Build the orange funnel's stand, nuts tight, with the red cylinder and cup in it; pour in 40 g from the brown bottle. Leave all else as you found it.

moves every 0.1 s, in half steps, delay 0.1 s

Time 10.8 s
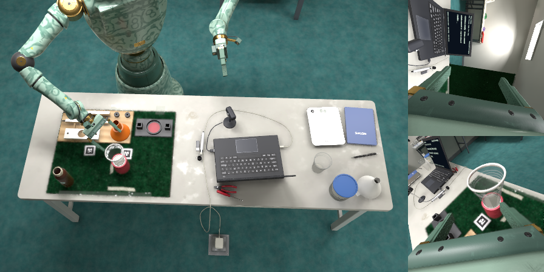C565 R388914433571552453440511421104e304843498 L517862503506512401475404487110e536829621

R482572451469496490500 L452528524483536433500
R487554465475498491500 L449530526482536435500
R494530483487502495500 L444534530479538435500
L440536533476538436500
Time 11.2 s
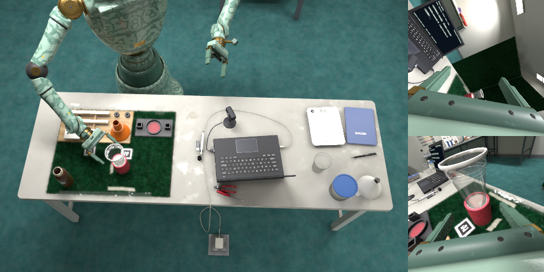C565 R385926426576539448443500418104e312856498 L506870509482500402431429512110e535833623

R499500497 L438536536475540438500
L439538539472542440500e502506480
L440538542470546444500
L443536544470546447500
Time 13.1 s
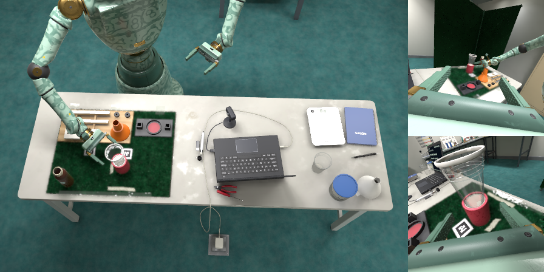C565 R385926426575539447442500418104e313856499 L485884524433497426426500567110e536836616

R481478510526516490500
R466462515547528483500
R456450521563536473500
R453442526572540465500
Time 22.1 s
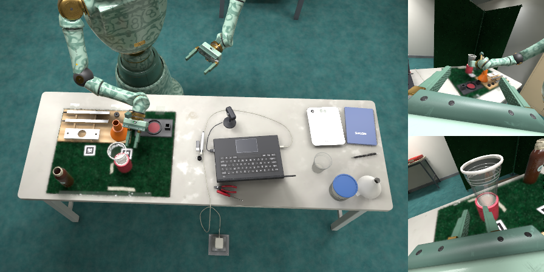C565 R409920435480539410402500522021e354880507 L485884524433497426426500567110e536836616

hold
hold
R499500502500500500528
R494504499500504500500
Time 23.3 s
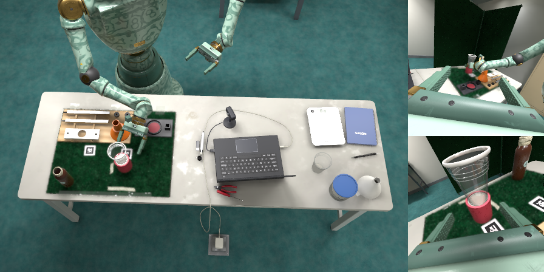C565 R402926432461539417409500542104e363881509 L485884524433497426426500567110e536835616

hold
hold
R493506484500500500494
R485514466500500500484
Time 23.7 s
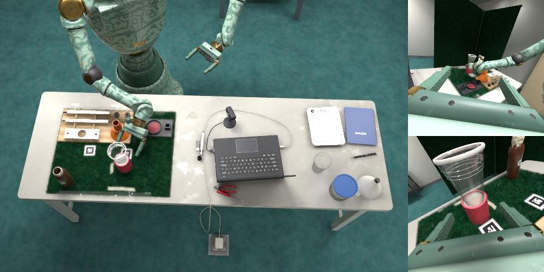C565 R401927430459539418411500545098e365880509 L485884524433497426426500567110e536835616

R477522451
R475528442
R479522452
R485514469
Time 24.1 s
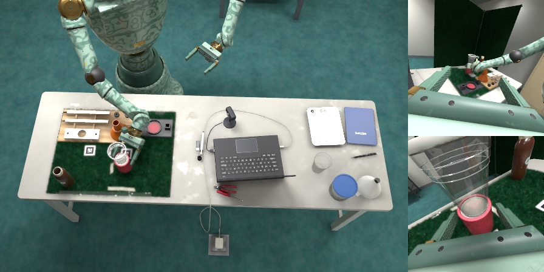C565 R396932419458538418411500545088e371875505 L485884524433497426426500567110e536835616

R492506486
hold
hold
R500500500500500500460
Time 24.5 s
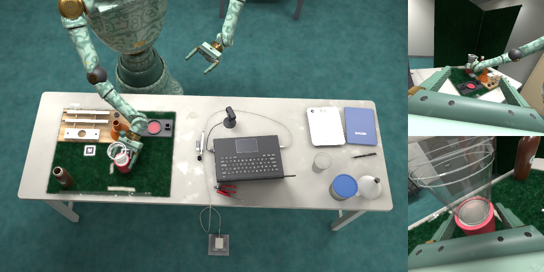C565 R395933417459539418411500545088e372874505 L485884524433497426426500567110e536835616

R500498500500500500460
R500498500500500500460
R500498500500500500490
R500498500500500500490
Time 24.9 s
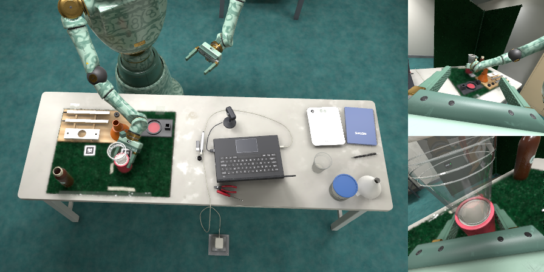C565 R395933417459539418411500545071e372874505 L485884524433497426426500567110e536835616

R499498502500500500490
hold
hold
R500498500
hold
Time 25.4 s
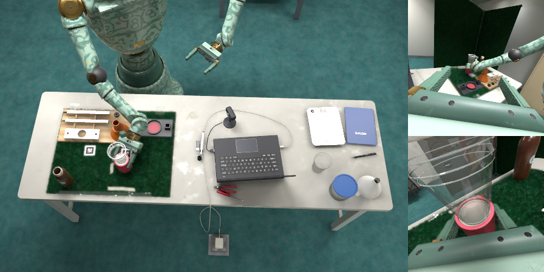C565 R395933417459539418411499545071e372874505 L485884524433497426426500567110e536835616

hold
hold
R500484500
R503466504498498499500
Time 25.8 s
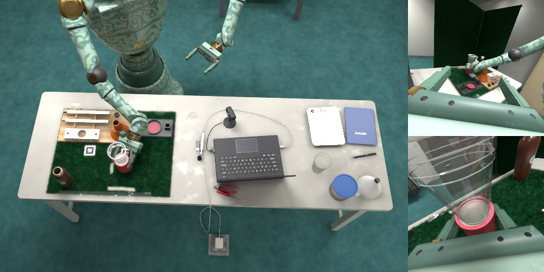C565 R395932417459539418411500545071e371875504 L485884524433497426426500567110e536835616

R515452518498494499500e449508492
R531444535500490500500
R544452552500484500500
R554468563497478501500
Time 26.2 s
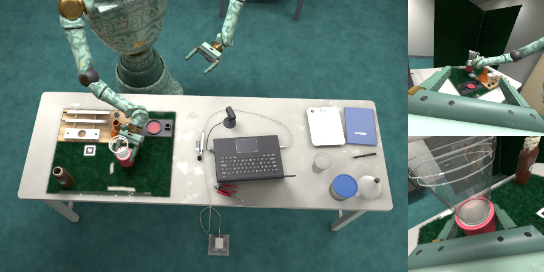C565 R402922424466540415407500537071e360878505 L485884524433497426426500567110e536835616

R560480568497472501500
R560488573497470501500e475516516
R556496575499468502500e477512512
R555502577500466500500e479512513
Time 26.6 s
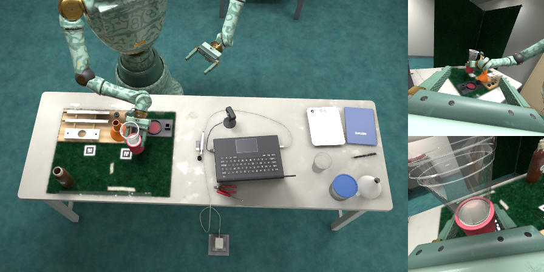C565 R415919440486539409401500515071e355882508 L485884524433497426426500567110e536836616

R554504579498466499500e481510514
R552510582500468500500e485510515
R547514584500468500500e490510513
R544518582500470500500e492510514
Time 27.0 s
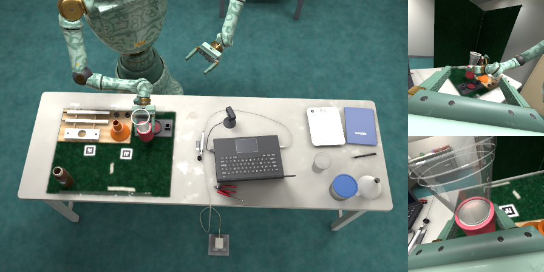C565 R426921458508539408400500491071e351884511 L485884524433497426426500567110e536835616

R535516568498476499500e496508511
R526512551500482500500
R514506528500490500500
hold
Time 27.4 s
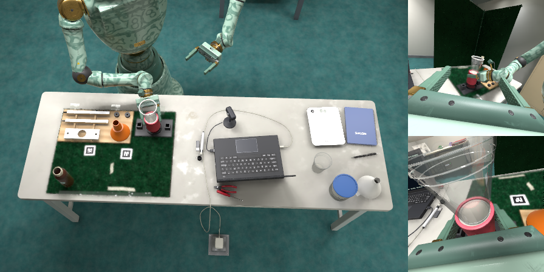C565 R432924468521539410403500478071e351885513 L485884524433497426426500567110e536835616

hold
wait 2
R496512503502500501500
R495524504
R496526503
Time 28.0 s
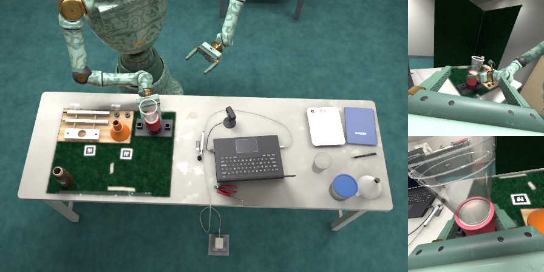C565 R432926469521540411403500477071e351886514 L485884524433497426426500567110e536835616

R497520501499500502500
R499518502
R499518502
R500510500
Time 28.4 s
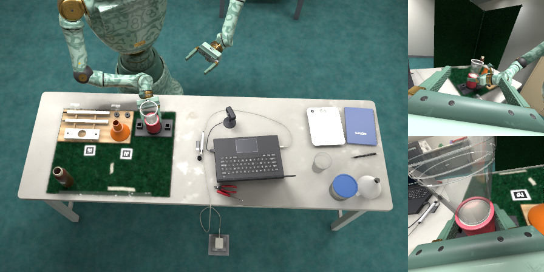C565 R431931469521539410403499477071e351886515 L485884524433497426426500567110e536835616

hold
hold
R499500502500500500517
hold
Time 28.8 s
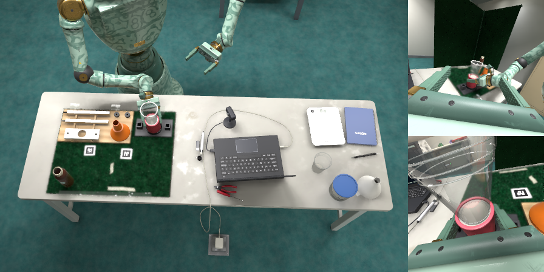C565 R431932469521539410403499477073e352886515 L485884524433497426426500567110e536835616

R500500500
hold
R499498502
R495494513
R492488527e488504505
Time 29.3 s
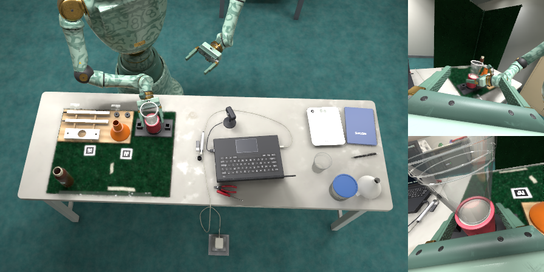C565 R431932469521539410403499477088e351887516 L485884524433497426426500567110e536835616

R490480542e485506510
R484476553503502499495
R471476555511514492500
R458478554521526487491
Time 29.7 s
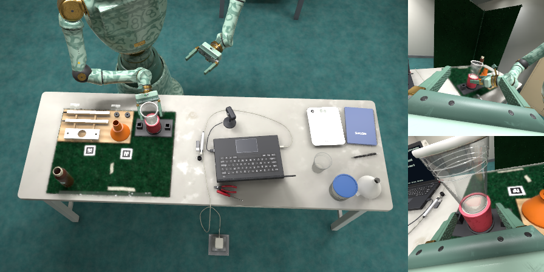C565 R429928478521541411403499477086e348888518 L485884524433497426426500567110e536835616

R450484543530532483500e477524554
R447492530537538479493e478520552
R443496521539540476500e477516554
R441498515539540476493e475512553
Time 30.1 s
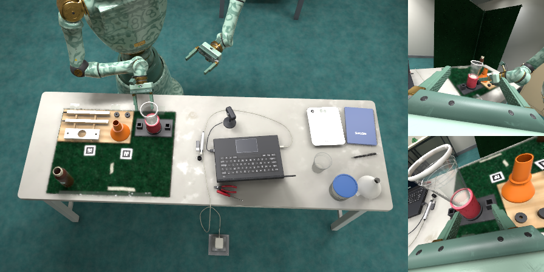C565 R418925488506561421402517506070e341894533 L485884524433497426426500567110e536835616

R438502509539538476500
R436504503539536476494
R436506499540536474500
R436506496538536473493e471500532
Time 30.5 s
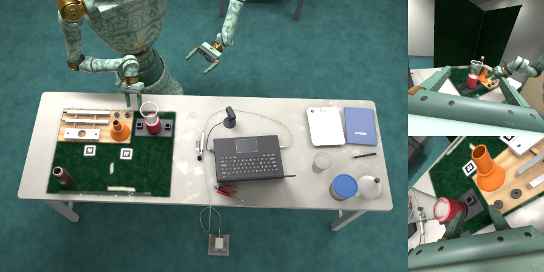C565 R406925490500579438410527535057e337895541 L485884524433497426426500567110e536835616

R433508492536536472500e466498524
R431510489536536472494e465494522
R430510486537536470500e463492516
R431510484535534469496
